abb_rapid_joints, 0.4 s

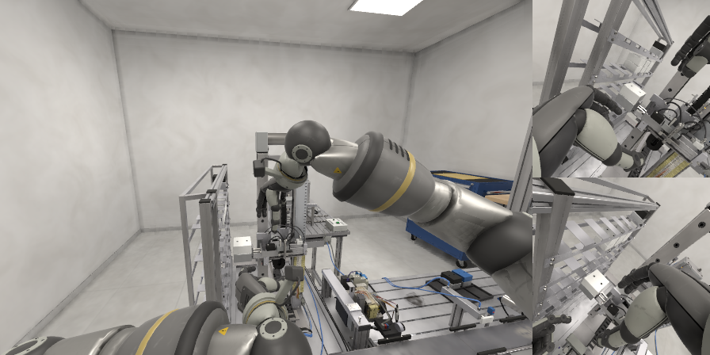R joints 108 38 -66 104 -108 88 -126, 611 -77 406, 0 10 -99, 98 21 2, 66, tips 13 0 105, 20 79 106, 5 78 105, -8 34 56, -18 33 50. L joints 83 14 -83 123 -3 -112 160, 569 -68 299, 77 -53 -35, -57 -82 -1, 40, tips 13 -3 105, 13 -75 105, 5 -37 63, -8 -34 56, -18 -32 50. Torso joints 230. Head -9 12. Camera 217 -14 584, 97 -15 -20, -15 -99 0
T_ROB_R: MoveAbsJ [108.4,37.7,-66.1,104.3,-107.6,88.4,-126.2], vmax, fine, tool0;
T_ROB_R: g_MoveTo 65.5;
T_ROB_R: Set_thumb [12.7,0.3,104.6];
T_ROB_R: Set_index [19.6,78.5,105.7];
T_ROB_R: Set_middle [5.4,78.4,105.3];
T_ROB_R: Set_ring [-8.5,33.8,55.7];
T_ROB_R: Set_little [-18.2,32.6,50.4];
T_ROB_L: MoveAbsJ [82.8,14.0,-82.9,122.7,-3.2,-112.3,160.2], vmax, fine, tool0;
T_ROB_L: g_MoveTo 40.4;
T_ROB_L: Set_thumb [12.9,-3.0,104.7];
T_ROB_L: Set_index [12.8,-75.4,105.0];
T_ROB_L: Set_middle [5.1,-36.5,62.6];
T_ROB_L: Set_ring [-8.3,-33.9,55.7];
T_ROB_L: Set_little [-17.7,-32.4,50.4];
Set_torso [229.9];
Set_head [-8.6,11.5];

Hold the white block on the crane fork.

T_ROB_R: MoveAbsJ [106.4,35.2,-67.4,101.7,-109.9,85.3,-126.8], vmax, fine, tool0;
T_ROB_R: g_MoveTo 65.7;
T_ROB_R: Set_thumb [12.8,0.1,104.6];
T_ROB_R: Set_index [19.6,78.7,105.7];
T_ROB_R: Set_middle [5.4,78.2,105.3];
T_ROB_R: Set_ring [-8.1,33.9,55.6];
T_ROB_R: Set_little [-18.0,32.7,50.3];
T_ROB_L: MoveAbsJ [70.8,8.4,-75.4,114.7,-22.6,-115.2,153.6], vmax, fine, tool0;
T_ROB_L: Set_thumb [12.9,-2.9,104.8];
T_ROB_L: Set_index [12.8,-75.6,105.0];
T_ROB_L: Set_middle [5.1,-36.8,62.7];
T_ROB_L: Set_ring [-8.3,-33.9,56.1];
T_ROB_L: Set_little [-17.1,-32.5,50.3];
Set_head [-8.7,11.7];
